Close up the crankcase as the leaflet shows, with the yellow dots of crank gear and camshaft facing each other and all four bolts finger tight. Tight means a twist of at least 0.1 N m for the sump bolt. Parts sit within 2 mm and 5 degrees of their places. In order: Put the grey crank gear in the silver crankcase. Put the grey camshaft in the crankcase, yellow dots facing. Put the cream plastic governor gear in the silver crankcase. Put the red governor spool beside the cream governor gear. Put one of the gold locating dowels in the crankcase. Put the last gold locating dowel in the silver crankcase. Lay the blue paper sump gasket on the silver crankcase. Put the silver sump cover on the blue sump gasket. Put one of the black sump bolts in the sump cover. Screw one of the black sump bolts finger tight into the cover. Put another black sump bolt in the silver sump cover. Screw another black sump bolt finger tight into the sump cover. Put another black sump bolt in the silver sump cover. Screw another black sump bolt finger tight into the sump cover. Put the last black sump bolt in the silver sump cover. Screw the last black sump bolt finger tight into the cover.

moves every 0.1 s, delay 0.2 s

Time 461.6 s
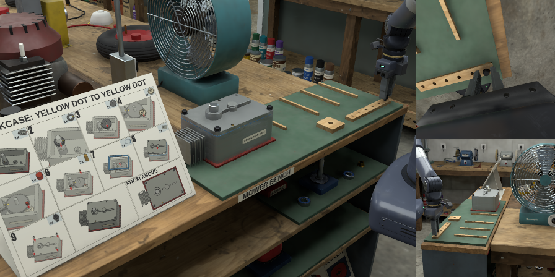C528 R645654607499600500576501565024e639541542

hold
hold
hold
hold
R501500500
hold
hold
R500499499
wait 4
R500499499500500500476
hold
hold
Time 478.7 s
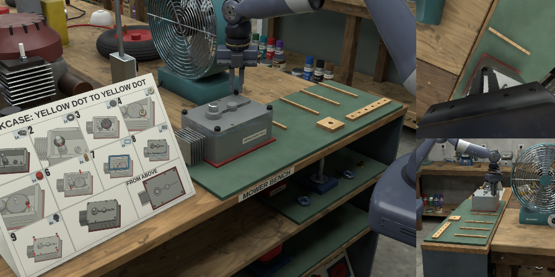C528 R521633569500600500599500486012e582542520

R501500500500512500500
hold
hold
hold
R501500500500508500500
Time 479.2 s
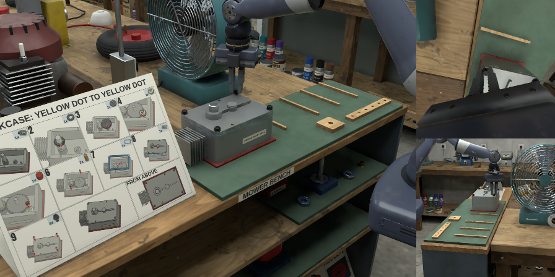C528 R521633569500600500595500468012e582542520

R501500500500522500500
R501500500500532500500
R501500500500535500500
R501500500500535500500
R501500500500535500500
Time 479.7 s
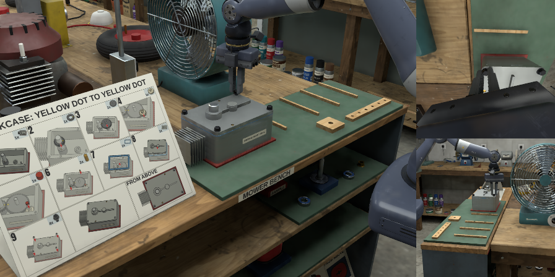C528 R521633569500600500578500437012e582542520

R501500500500535500500
R501500500500535500500
R501500500500536500500
R501500500500536500500
R501500500500532500500
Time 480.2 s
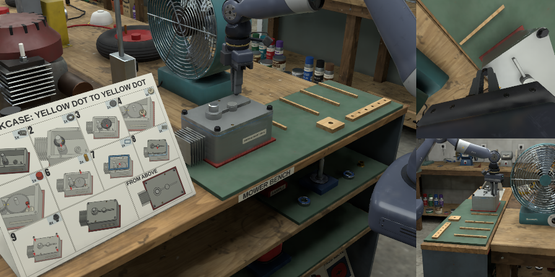C528 R521633569500600500522500402012e582542520

R501500500500520500500
hold
hold
hold
R501499500500500500515
